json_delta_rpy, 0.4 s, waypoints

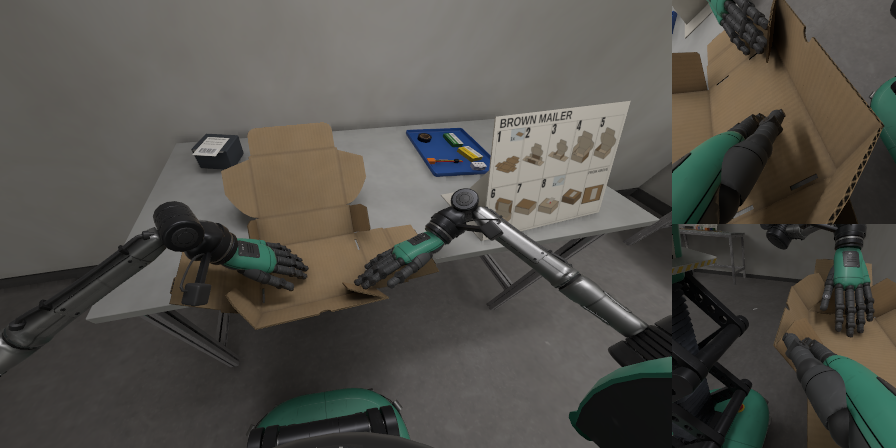R 333 -199 812, -55 13 -83, 7 99 11, 31, tips 56 104 74, 27 144 96, 4 155 101, -17 142 102, -40 123 85. L 387 118 812, -3 21 -98, -23 95 21, 29, tips 55 -104 74, 27 -143 97, 5 -153 102, -17 -144 98, -40 -122 85. Base. Head -8 40. Camera 146 -11 1271, 65 -10 -75, -13 -99 2

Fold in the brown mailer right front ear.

{"right": {"position": {"x": -7.2, "y": -37.3, "z": -10.0}, "rotation": {"roll": 8.8, "pitch": -8.6, "yaw": -12.7}, "grip": 0.31, "thumb": {"thumb_x": 0.1, "thumb_y": 0.0, "thumb_z": 0.0}, "index": {"index_x": -0.1, "index_y": -1.2, "index_z": 1.2}, "middle": {"middle_x": 0.6, "middle_y": -1.4, "middle_z": 1.4}, "ring": {"ring_x": -0.3, "ring_y": 2.8, "ring_z": -3.8}, "little": {"little_x": -0.1, "little_y": -0.9, "little_z": 0.0}}, "left": {"position": {"x": -2.7, "y": 4.9, "z": -11.1}, "rotation": {"roll": 4.5, "pitch": 2.2, "yaw": 0.1}, "grip": 0.15, "thumb": {"thumb_x": 0.0, "thumb_y": 0.2, "thumb_z": 0.1}, "index": {"index_x": 0.2, "index_y": -0.4, "index_z": -0.3}, "middle": {"middle_x": -0.3, "middle_y": 17.8, "middle_z": 16.0}, "ring": {"ring_x": -0.1, "ring_y": 0.0, "ring_z": 0.0}, "little": {"little_x": -0.3, "little_y": -0.1, "little_z": -0.3}}, "base": {"forward": -0.1, "left": -0.1, "turn_left": 0.0}}
